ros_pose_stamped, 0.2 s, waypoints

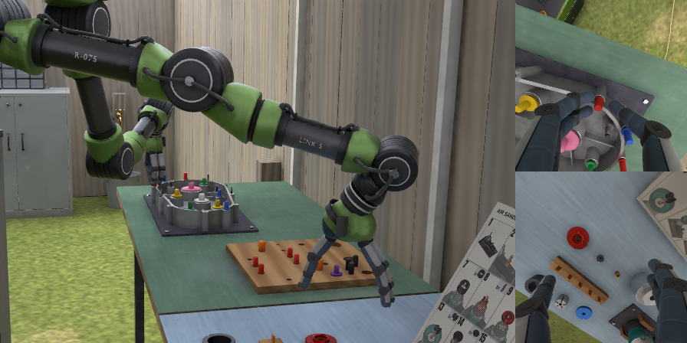R 706 -236 134, 0 -1 -100, 94 -34 0, 126, tips 0 -75 146, 12 74 147, -12 74 147. L 126 752 84, 5 -5 -100, -57 82 -7, 21, tips 0 20 145, 12 -18 147, -12 -18 147. Base. Camera 668 -1392 567, -10 97 -20, 99 11 3
right_pose: {position: {x: 0.7060, y: -0.2357, z: 0.1340}, orientation: {x: 0.818, y: 0.575, z: -0.003, w: 0.002}}
right_gripper: {position: 0.1261}
right_thumb: {thumb_x: 0.0000, thumb_y: -0.0749, thumb_z: 0.1456}
right_index: {index_x: 0.0115, index_y: 0.0736, index_z: 0.1467}
right_middle: {middle_x: -0.0115, middle_y: 0.0736, middle_z: 0.1467}
left_pose: {position: {x: 0.1256, y: 0.7523, z: 0.0835}, orientation: {x: -0.299, y: 0.954, z: -0.029, w: 0.017}}
left_gripper: {position: 0.0207}
left_thumb: {thumb_x: 0.0000, thumb_y: 0.0195, thumb_z: 0.1454}
left_index: {index_x: 0.0115, index_y: -0.0181, index_z: 0.1466}
left_middle: {middle_x: -0.0115, middle_y: -0.0184, middle_z: 0.1466}
base: {forward: 0.0000, left: 0.0000, turn_left: 0.000}

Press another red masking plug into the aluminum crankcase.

right_pose: {position: {x: 0.7060, y: -0.2361, z: 0.1339}, orientation: {x: 0.818, y: 0.575, z: -0.003, w: 0.002}}
left_pose: {position: {x: 0.1260, y: 0.7524, z: 0.0880}, orientation: {x: -0.299, y: 0.954, z: -0.029, w: 0.017}}
left_gripper: {position: 0.0211}
left_thumb: {thumb_x: 0.0000, thumb_y: 0.0199, thumb_z: 0.1454}
left_index: {index_x: 0.0115, index_y: -0.0179, index_z: 0.1467}
base: {forward: 0.0000, left: 0.0001, turn_left: 0.000}
